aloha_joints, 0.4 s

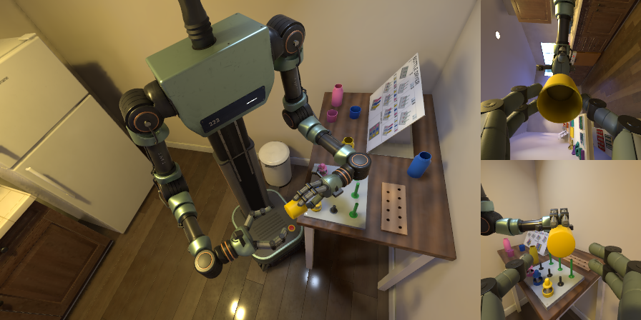R joints -3 12 94 102 -88 1, 404 -73 300, 1 100 0, 100 -1 0, 71, tips 0 -45 146, 12 44 146, -12 44 146. L joints -2 4 94 94 -90 -88, 405 23 301, 0 -100 0, 0 0 -100, 45, tips 0 31 145, 12 -31 147, -12 -31 147. Torso joints 940. Base. Camera 685 -171 994, -62 14 -77, 48 85 -23
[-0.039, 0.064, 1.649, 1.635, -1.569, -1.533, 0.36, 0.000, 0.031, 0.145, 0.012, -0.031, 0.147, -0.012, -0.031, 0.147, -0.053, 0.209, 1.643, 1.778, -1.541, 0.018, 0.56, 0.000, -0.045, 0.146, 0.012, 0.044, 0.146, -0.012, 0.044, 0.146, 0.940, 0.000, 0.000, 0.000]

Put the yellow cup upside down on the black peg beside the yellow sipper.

[-0.039, 0.065, 1.650, 1.636, -1.568, -1.533, 0.24, 0.000, 0.018, 0.142, 0.012, -0.021, 0.145, -0.012, -0.021, 0.145, -0.054, 0.210, 1.644, 1.778, -1.541, 0.018, 0.56, 0.000, -0.045, 0.146, 0.012, 0.043, 0.146, -0.012, 0.043, 0.146, 0.940, 0.000, 0.010, 0.104]
